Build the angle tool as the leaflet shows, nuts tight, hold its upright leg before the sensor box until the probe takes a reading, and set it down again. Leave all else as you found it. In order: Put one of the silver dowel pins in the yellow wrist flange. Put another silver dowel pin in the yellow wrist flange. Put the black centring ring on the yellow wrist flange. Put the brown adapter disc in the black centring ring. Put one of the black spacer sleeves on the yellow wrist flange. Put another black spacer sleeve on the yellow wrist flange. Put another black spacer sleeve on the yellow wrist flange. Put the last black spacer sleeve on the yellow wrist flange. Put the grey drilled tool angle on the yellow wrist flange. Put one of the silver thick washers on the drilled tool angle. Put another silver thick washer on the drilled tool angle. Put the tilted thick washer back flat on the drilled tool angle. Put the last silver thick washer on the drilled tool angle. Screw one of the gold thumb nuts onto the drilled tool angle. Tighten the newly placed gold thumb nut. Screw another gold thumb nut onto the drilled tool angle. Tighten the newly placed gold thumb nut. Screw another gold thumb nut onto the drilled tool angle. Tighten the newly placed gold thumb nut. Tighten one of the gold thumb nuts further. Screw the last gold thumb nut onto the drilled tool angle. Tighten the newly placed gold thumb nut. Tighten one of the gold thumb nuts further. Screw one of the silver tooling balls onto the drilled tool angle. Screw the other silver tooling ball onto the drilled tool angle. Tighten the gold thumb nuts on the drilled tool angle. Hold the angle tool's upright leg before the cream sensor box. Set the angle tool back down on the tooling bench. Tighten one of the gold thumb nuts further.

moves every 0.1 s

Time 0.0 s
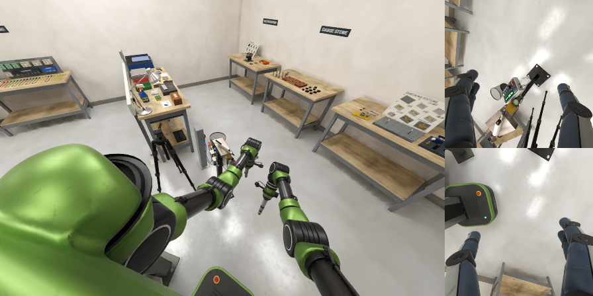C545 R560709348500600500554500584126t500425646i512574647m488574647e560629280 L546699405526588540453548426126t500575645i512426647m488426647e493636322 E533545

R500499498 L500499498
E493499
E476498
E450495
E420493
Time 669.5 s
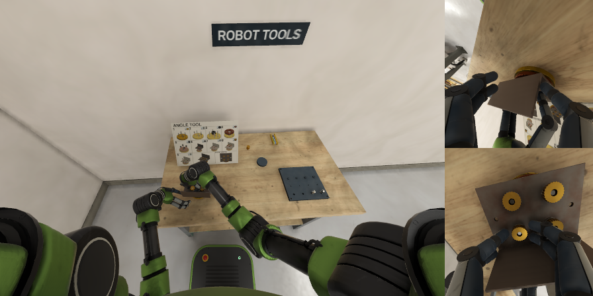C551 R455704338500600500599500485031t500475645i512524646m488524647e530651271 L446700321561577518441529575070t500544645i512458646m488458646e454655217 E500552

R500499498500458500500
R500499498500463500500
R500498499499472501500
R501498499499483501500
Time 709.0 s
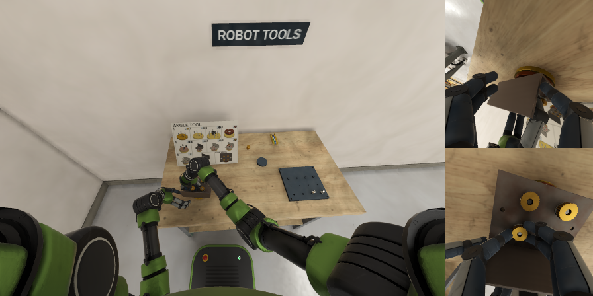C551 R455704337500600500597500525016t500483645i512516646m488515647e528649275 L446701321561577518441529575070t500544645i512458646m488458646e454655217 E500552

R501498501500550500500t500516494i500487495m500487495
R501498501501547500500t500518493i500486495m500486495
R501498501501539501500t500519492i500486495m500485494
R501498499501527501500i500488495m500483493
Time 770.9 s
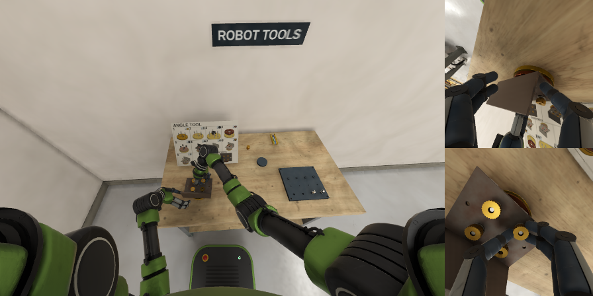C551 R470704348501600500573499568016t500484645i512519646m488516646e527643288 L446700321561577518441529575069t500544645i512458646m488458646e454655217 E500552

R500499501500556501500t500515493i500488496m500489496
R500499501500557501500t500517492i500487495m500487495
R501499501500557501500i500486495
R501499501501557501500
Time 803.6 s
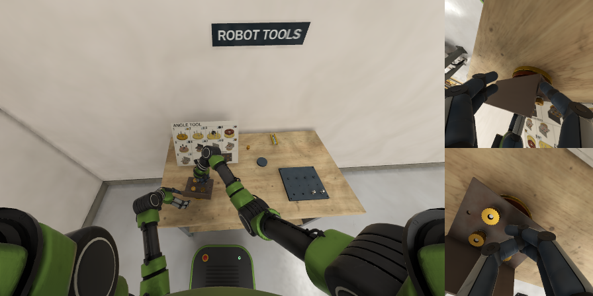C551 R470704348500600500581500559000t500517631i512487637m488486636e529645285 L446701321561577518441529575069t500544645i512458646m488458646e454655217 E500552

R500490499t500486511i500511507m500511508
R500489499t500478514i500517510m500518510
R500488500i500514508
R500490500t500484508
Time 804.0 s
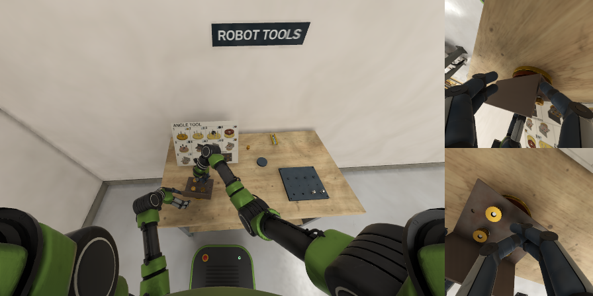C551 R470701348500600500581500559000t500510639i512495643m488494642e529645285 L446700321561577518441529575069t500544645i512458646m488458646e454655217 E500552

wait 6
R500500499
hold
hold
R501500499
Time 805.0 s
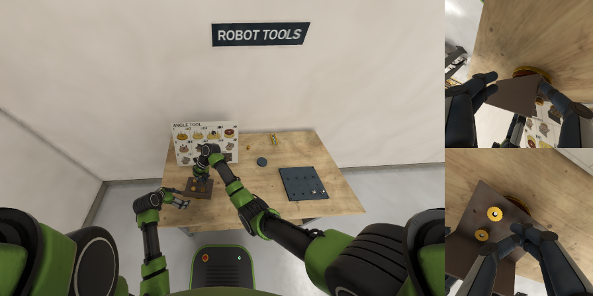C551 R470700349500600500581500559000t500508639i512495643m488494642e529645285 L446700321561577518441529575069t500544645i512458646m488458646e454655217 E500552

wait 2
R503499498500493500500
R505499497500486500500t500481507i500514504m500515505
R506499497501481500500t500474507i500522504m500522505
R506499498500480500500t500467506i500523503m500523503
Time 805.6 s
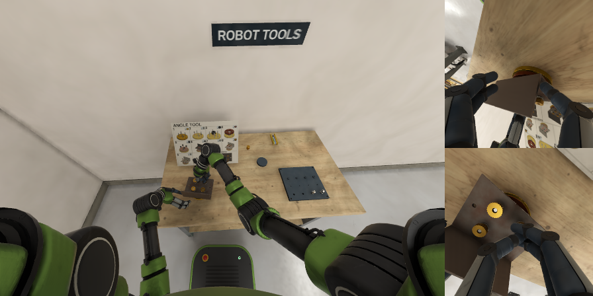C551 R471700348500600500574500567000t500506639i512496642m488496642e529645286 L446700321561577518441529575069t500544645i512458646m488458646e454655217 E500552

R505498498500485500500t500469507m500522504
R503498499500491500500i500525506m500524506
Rt500476507i500524506m500525506
hold
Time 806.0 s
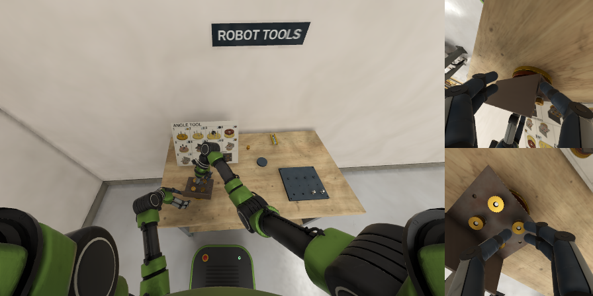C551 R472700348500600500565500576024t500478645i512519646m488518646e528644287 L446701321561577518441529575069t500544645i512458646m488458646e454655217 E500552

hold
hold
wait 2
R499501498
R498502496
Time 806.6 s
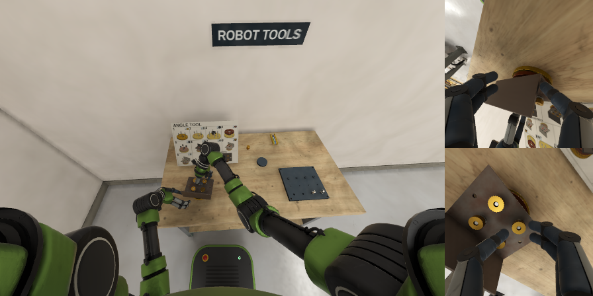C551 R472700348500600500565500576032t500475646i512524646m488525646e528644287 L446700321561577518441529575069t500544645i512458646m488458646e454655217 E500552

R498506496
R500509496
R501512498
R501512498
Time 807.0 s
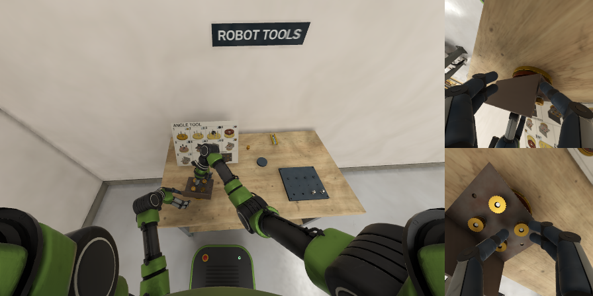C551 R471702347500600500565500576032t500475646i512524646m488525646e528644287 L446700321561577518441529575069t500544645i512458646m488458646e454655217 E500552

R501510499
R500507499
hold
hold
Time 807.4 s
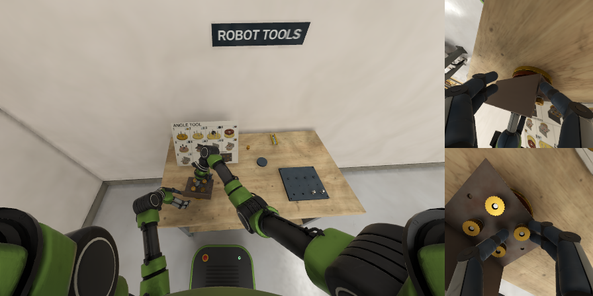C551 R471705347500600500565500576032t500475646i512524646m488525646e528644287 L446700321561577518441529575069t500544645i512458646m488458646e454655217 E500552

hold
hold
R501500500
hold
hold
R501501500
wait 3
Rt500508500i500492500m500492500
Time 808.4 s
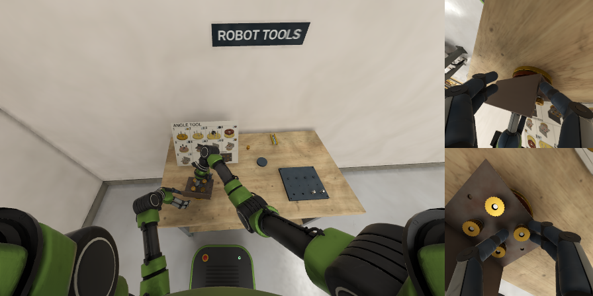C551 R471705347500600500564500576033t500475645i512524646m488525646e528644287 L446700321561577518441529575069t500544645i512458646m488458646e454655217 E500552

Rt500512500i500489500m500489500
Rm500489500
Rt500513495i500489497m500490497
Rt500524488i500480492m500480492
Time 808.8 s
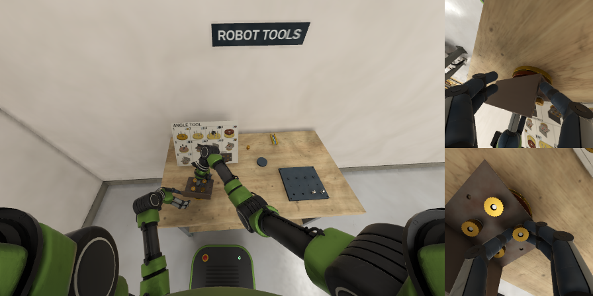C551 R472705347500600500564500576013t500486645i512516647m488515646e528644287 L446701321561578518441529575069t500544645i512458646m488458647e454655217 E500552

R500501498t500527485i500475489m500478490
Ri500475490m500484493
R500504502t500521488m500492496
Rt500516492i500471489m500500501
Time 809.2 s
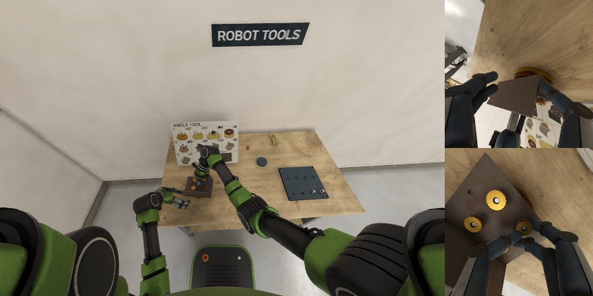C551 R472705347500600501564499577000t500498638i512523648m488494637e528644287 L446700322561577518441529576070t500545645i512458646m488458647e454655218 E500552

Rt500509496i500471490m500504503
Rt500505499i500475492m500506503
Rt500497503i500485496m500505503
R498499499t500480510i500510505m500516507
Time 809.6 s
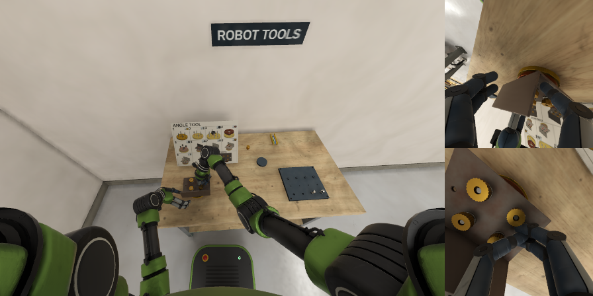C551 R472706347500600500564500577000t500506636i512501641m488497640e528644286 L446701321561578518441529575070t500544645i512458646m488458647e453655217 E500552

Ri500513507
Ri500515507
R500500500500504500500i500512504
R500502499500509500500t500495502i500504501
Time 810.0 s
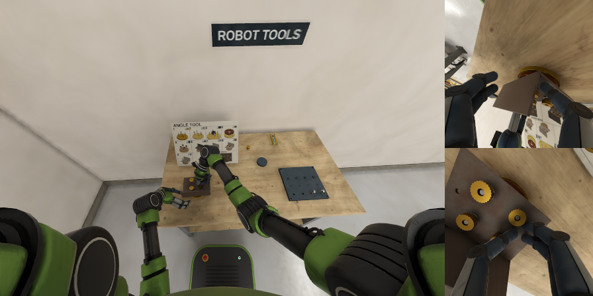C551 R471705348500600500565500576007t500489644i512515648m488511646e528644287 L446700321561577518441529575069t500544645i512458646m488458647e454655218 E500552

R501503499500513500500i500500499
R501503498500516500500i500497499
R501502498500516500500
R501501499500517500500i500498500
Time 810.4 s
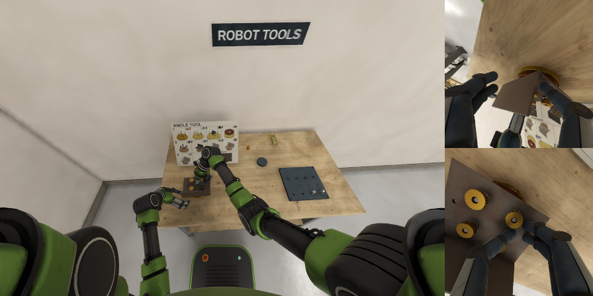C551 R471705348500600500576500565009t500487645i512513647m488512646e529645285 L446700321561577518441529575069t500544645i512458646m488458647e454655217 E500552

R501501499500516500500
R501502499500515500500
R501502499500511500500
hold
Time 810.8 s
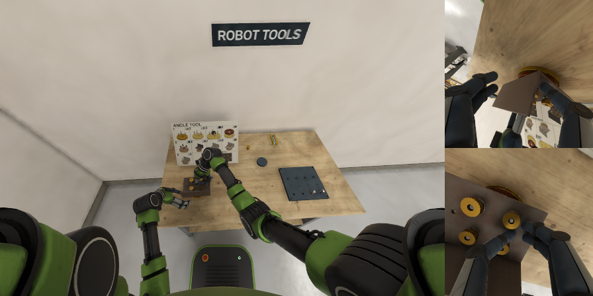C551 R471705348500600500585500552009t500487645i512512646m488512646e531647283 L446700321561577518441529575069t500544645i512458646m488458647e454655218 E500552

hold
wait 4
R501500499
R501497499
R501493499
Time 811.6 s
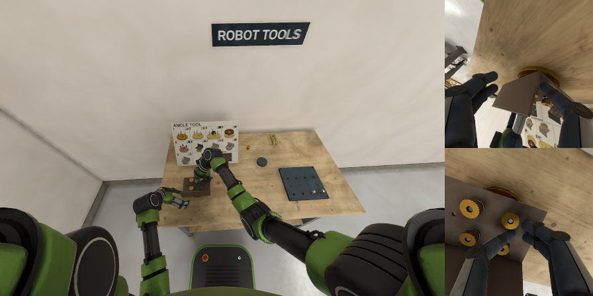C551 R471705348500600500587500550009t500486645i512512646m488512646e531647282 L446700321561577518441529575069t500544645i512458646m488458647e454655217 E500552

R501488499
R501485499
R501484499
R501488499
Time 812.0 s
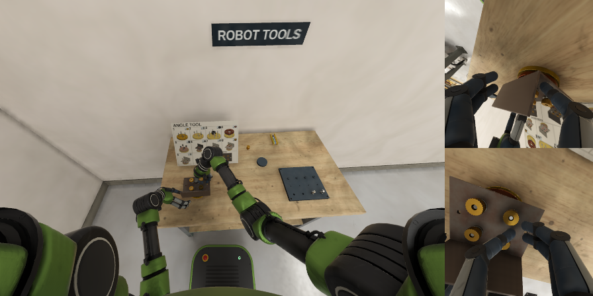C551 R471701348500600500587500550009t500486645i512512647m488512646e531647282 L446700321561577518441529575069t500544645i512458646m488458647e454655217 E500552

hold
R501497500
hold
hold
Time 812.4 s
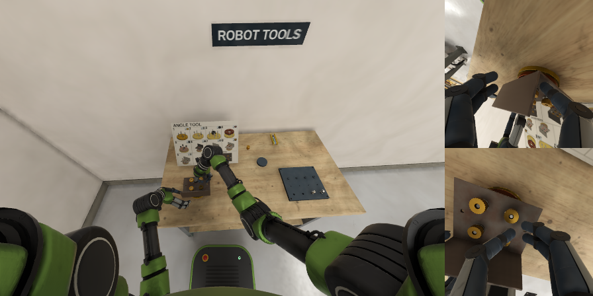C551 R472700348500600500587500550009t500486645i512512647m488512646e531647282 L446700321561577518441529575069t500544645i512458646m488458647e454655217 E500552

hold
R499499500500498500500t500492500i500509500m500509500
R497499501500495500500t500488500i500512500m500512500
R494499503500488500500t500490500
R492499505500483500500
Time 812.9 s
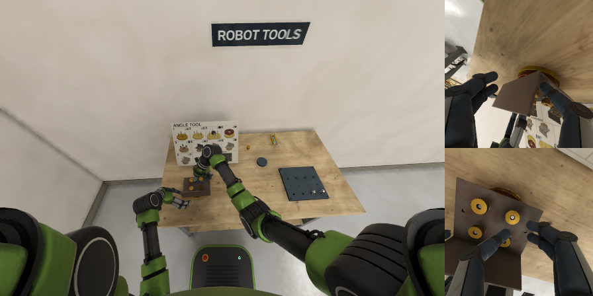C551 R471700348500600500584500554029t500476645i512522647m488522646e530646284 L446700321561577518441529575069t500544645i512458646m488458647e454655217 E500552

R489499507500478500500
R489499507500478500500
R490499506500481500500
R493498504500486500500
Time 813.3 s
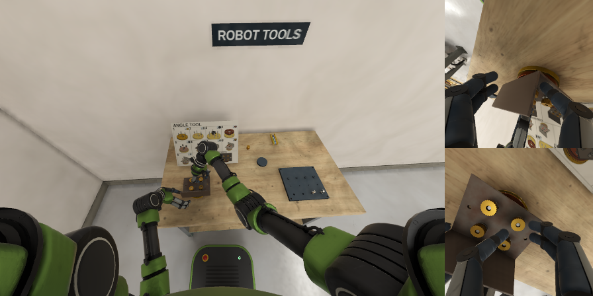C551 R467700351500600500570500572033t500475645i512524647m488524647e525641290 L446701321561577518441529575069t500544645i512458646m488458647e454655217 E500552

R496498502
hold
hold
hold
